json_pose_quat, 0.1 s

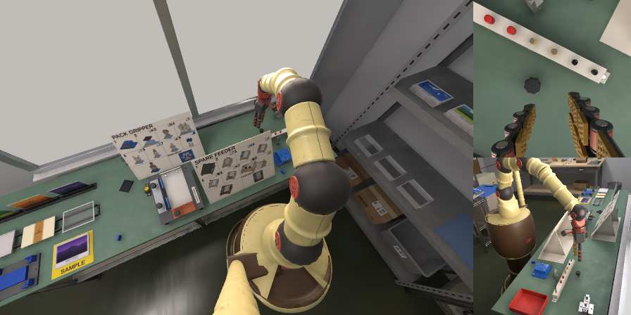R 706 -52 134, -1 1 -100, -71 71 1, 40. Base. Camera 44 182 948, 47 -6 -88, -13 -99 0
{"arm": {"position": [0.706, -0.052, 0.134], "rotation": [0.002, 0.382, -0.924, -0.006], "gripper": 0.040}, "base": [0.000, 0.000, 0.000]}

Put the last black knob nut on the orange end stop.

{"arm": {"position": [0.716, -0.077, 0.114], "rotation": [0.001, 0.382, -0.924, 0.000]}}
